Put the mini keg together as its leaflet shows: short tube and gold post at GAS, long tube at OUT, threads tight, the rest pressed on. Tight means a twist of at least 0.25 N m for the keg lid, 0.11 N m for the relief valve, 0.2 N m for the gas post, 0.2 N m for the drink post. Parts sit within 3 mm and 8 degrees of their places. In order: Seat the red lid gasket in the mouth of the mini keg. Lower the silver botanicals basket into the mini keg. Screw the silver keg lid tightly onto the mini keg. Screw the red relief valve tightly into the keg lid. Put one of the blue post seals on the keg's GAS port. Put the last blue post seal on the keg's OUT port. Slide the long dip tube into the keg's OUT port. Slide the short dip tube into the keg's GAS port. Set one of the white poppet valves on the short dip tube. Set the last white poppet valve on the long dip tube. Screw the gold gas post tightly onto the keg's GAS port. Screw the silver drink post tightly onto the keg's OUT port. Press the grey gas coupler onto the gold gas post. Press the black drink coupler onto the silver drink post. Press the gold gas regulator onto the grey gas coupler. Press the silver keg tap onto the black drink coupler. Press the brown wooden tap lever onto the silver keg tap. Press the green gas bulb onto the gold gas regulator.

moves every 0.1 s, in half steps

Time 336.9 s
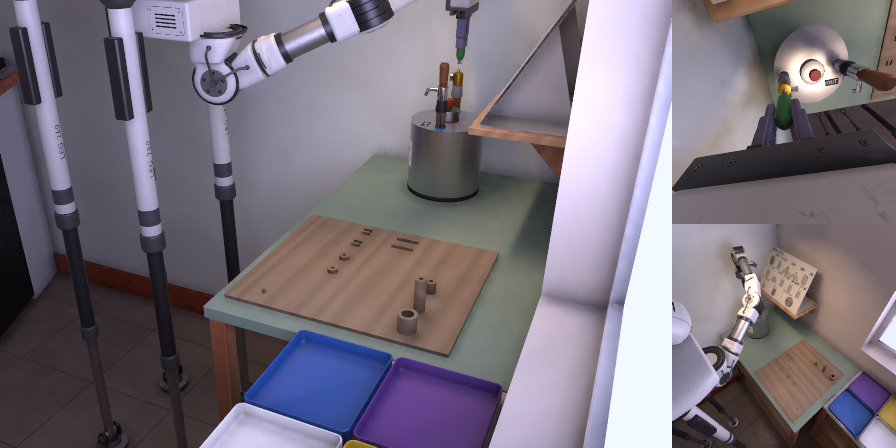C527 R577593682501600500461500408021e515560621

R500522500
R499514502
R500508500
R503506499
hold
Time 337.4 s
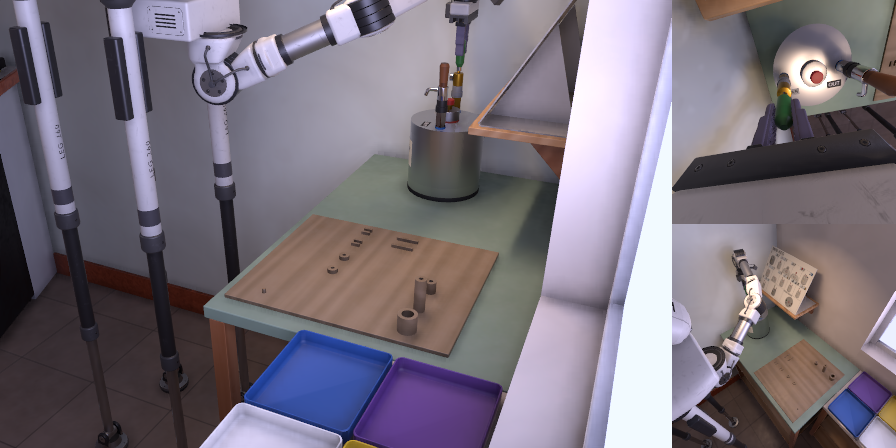C527 R577597682500600500460500408021e516561620

R502502501
hold
hold
R502506501
R500512500
R501514498
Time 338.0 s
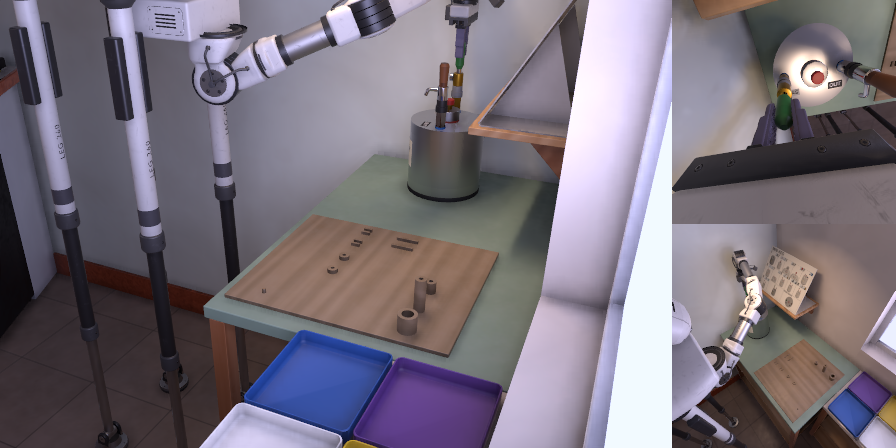C527 R577598682500600500460500408021e516562619

R503510499
R503512499
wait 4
R503508499
R503502499
R503500499
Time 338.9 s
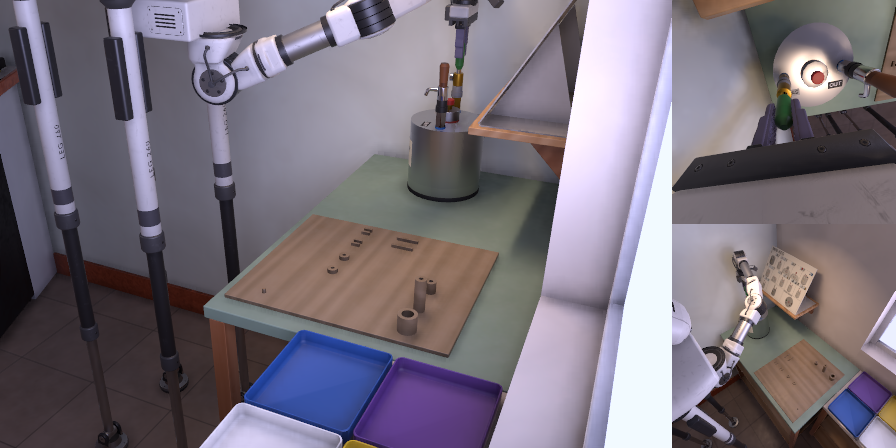C527 R577598682500600500460500408021e516562619

R503498499
hold
hold
R503504499
R503510499
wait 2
R503506499
R503502499500500500515
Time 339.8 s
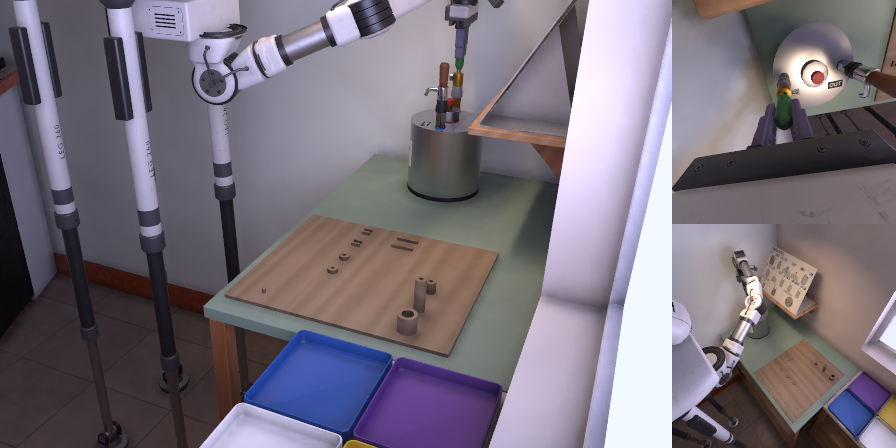C527 R577598682500600500460500408021e516562619

R503502499500500500511
hold
hold
hold
hold
hold
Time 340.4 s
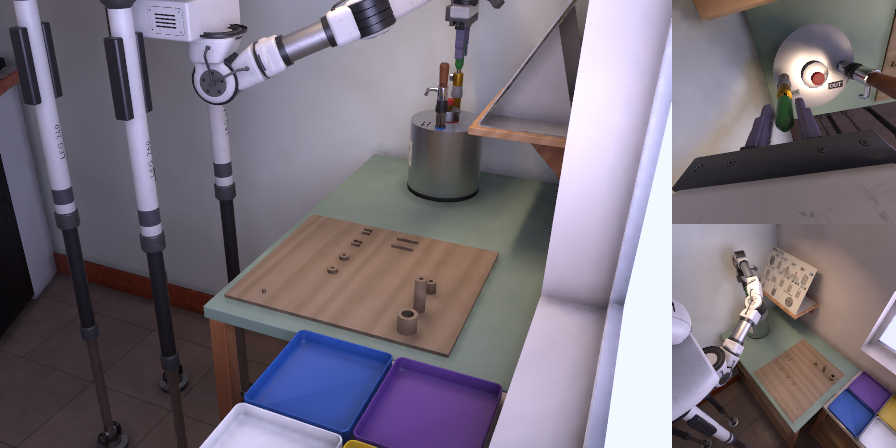C527 R577599682500600500460500408032e516562619

R500482500
R500464500
R499446502
R495440497500500500540
R473438473500500500540
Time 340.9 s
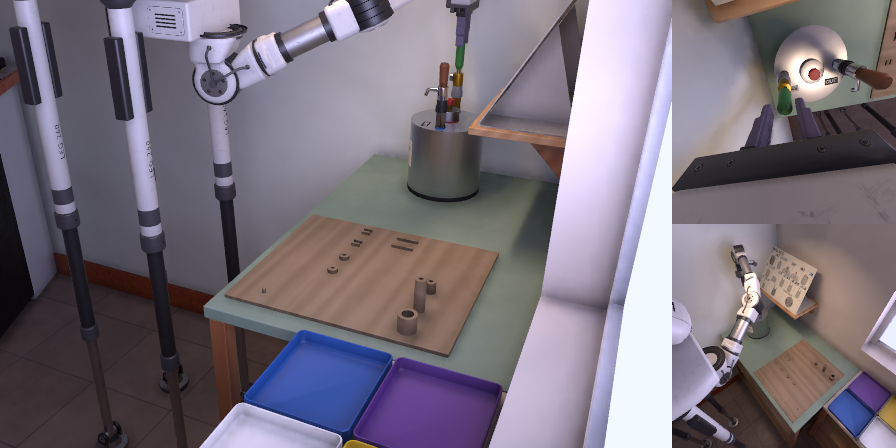C527 R577591682500600500460500408032e515558622

R449444444500500500540
R431460422501500498540
R421476415500500500533
R419490411
R419494411e451492385
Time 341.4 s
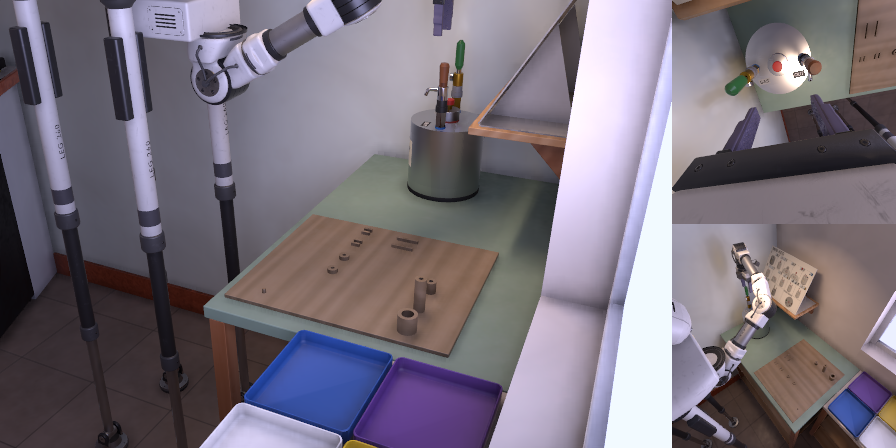C527 R562581666501600500460500408072e505550597

R418498409
R418500409
R420504408
R427510411
R442518427
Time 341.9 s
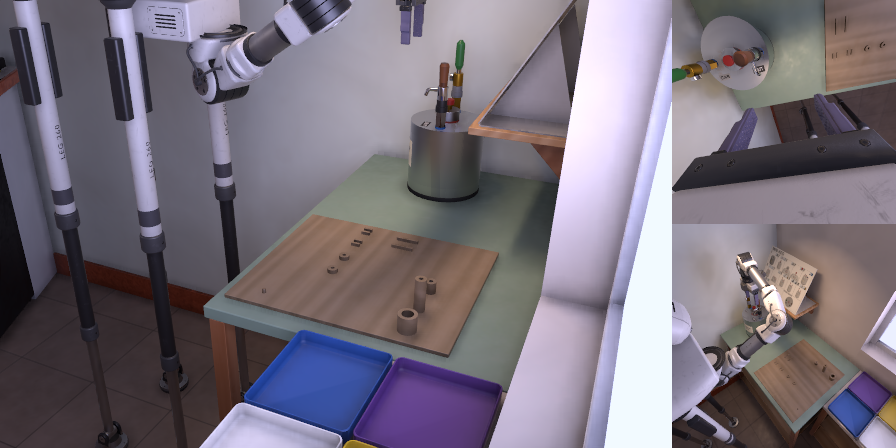C527 R539581642501600500460500408080e489550571

R460524449
R479518474
R493508492500500500500
hold
hold
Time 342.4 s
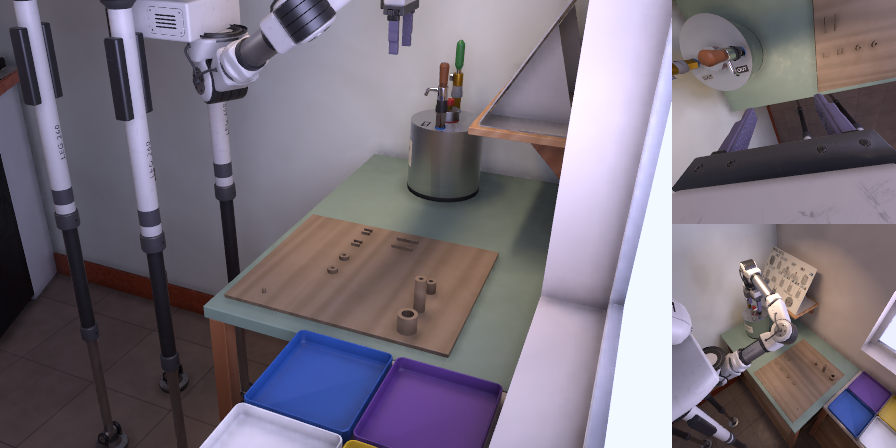C527 R534584635501600500460500408080e484552564

hold
hold
hold
hold
hold
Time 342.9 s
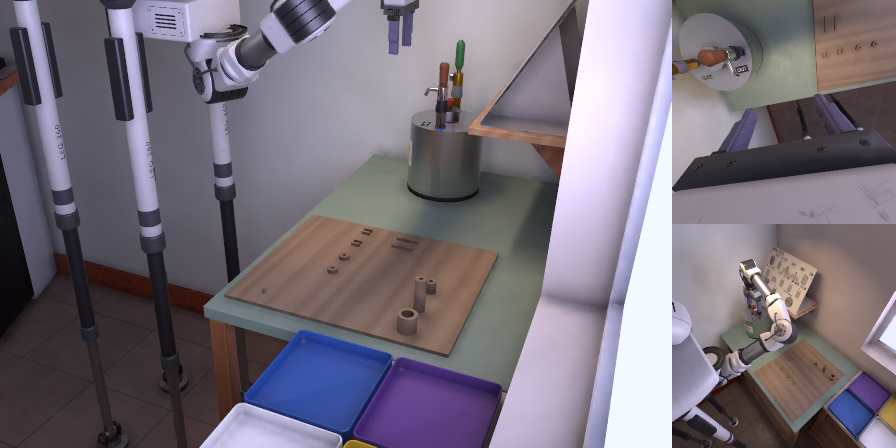C527 R534584635501600500460500408080e484552564

hold
hold
hold
hold
hold
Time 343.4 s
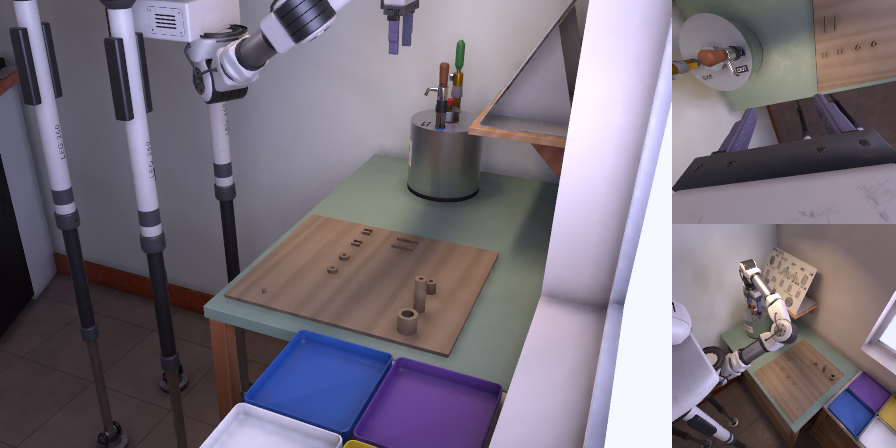C527 R534584635501600500460500408080e484552564

done
